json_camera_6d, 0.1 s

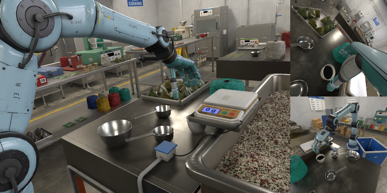R 158 -30 890, 30 92 26, 54 -39 74, 114, tips 18 -13 147, 25 124 148, 5 125 149, -15 125 145, -33 123 122. Camera 474, -12 -94 -33
{"arm": {"position": [0.158, -0.030, 0.890], "rotation": [-0.783, 0.083, 0.616, 0.543, -0.392, 0.743], "gripper": 0.114, "thumb": [0.018, -0.013, 0.147], "index": [0.025, 0.124, 0.148], "middle": [0.005, 0.125, 0.149], "ring": [-0.015, 0.125, 0.145], "little": [-0.033, 0.123, 0.122]}}

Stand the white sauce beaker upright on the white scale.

{"arm": {"position": [0.186, 0.011, 0.901], "rotation": [-0.785, 0.086, 0.614, 0.537, -0.400, 0.742], "gripper": 0.114, "thumb": [0.018, -0.013, 0.147], "index": [0.025, 0.124, 0.148], "middle": [0.005, 0.125, 0.149], "ring": [-0.015, 0.125, 0.145], "little": [-0.033, 0.123, 0.122]}}
